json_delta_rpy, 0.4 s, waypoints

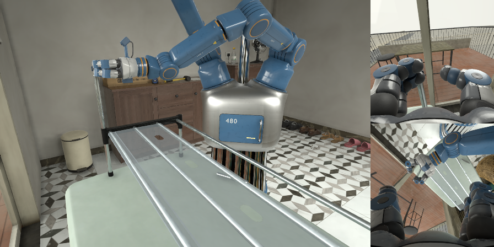R 457 -336 1324, 0 0 -100, 0 100 0, 115, tips 0 -72 116, 15 70 117, -15 70 117. L 510 -429 1094, 61 -79 1, -79 -61 -1, 24, tips 0 24 108, 15 -22 109, -7 -23 109. Camera 1096 -23 1141, -92 -22 -32, -23 97 -2

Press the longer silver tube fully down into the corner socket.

{"right": {"position": {"x": 1.3, "y": -0.7, "z": -0.6}, "index": {"index_x": 0.1, "index_y": 0.0, "index_z": 0.0}}, "left": {"position": {"x": 0.1, "y": 0.3, "z": -19.3}, "rotation": {"roll": 0.1, "pitch": 0.8, "yaw": -0.5}, "thumb": {"thumb_x": 0.0, "thumb_y": -0.7, "thumb_z": 0.1}, "index": {"index_x": -0.1, "index_y": -0.1, "index_z": 0.0}, "middle": {"middle_x": -13.5, "middle_y": -0.2, "middle_z": 0.4}}}
